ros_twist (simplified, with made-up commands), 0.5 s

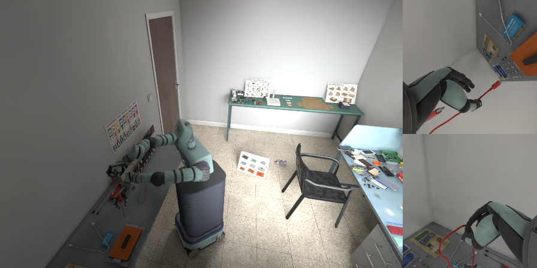R 621 153 1309, 51 47 -72, 80 -56 20, 0, tips 14 31 90, 16 44 91, 5 38 54. L 621 150 1050, 0 95 -31, -100 0 0, 28, tips 13 -19 104, 17 -60 106, 3 -60 105. Base. Camera 530 1112 2147, -38 -74 -55, -89 46 -1

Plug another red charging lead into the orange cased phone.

right_twist: {linear: {x: -0.001, y: 0.000, z: 0.000}, angular: {x: 0.00, y: 0.00, z: 0.00}}
right_gripper: {position: 0.000}
right_thumb: {thumb_x: 0.000, thumb_y: 0.000, thumb_z: 0.000}
right_index: {index_x: 0.000, index_y: 0.000, index_z: 0.000}
right_middle: {middle_x: 0.000, middle_y: 0.000, middle_z: 0.000}
left_twist: {linear: {x: 0.002, y: 0.024, z: -0.061}, angular: {x: 0.01, y: 0.00, z: 0.10}}
left_gripper: {position: 0.028}
left_thumb: {thumb_x: 0.000, thumb_y: 0.000, thumb_z: 0.000}
left_index: {index_x: 0.000, index_y: 0.000, index_z: 0.000}
left_middle: {middle_x: 0.000, middle_y: 0.000, middle_z: 0.000}
cmd_vel: {linear: {x: 0.000, y: 0.000}, angular: {z: 0.000}}
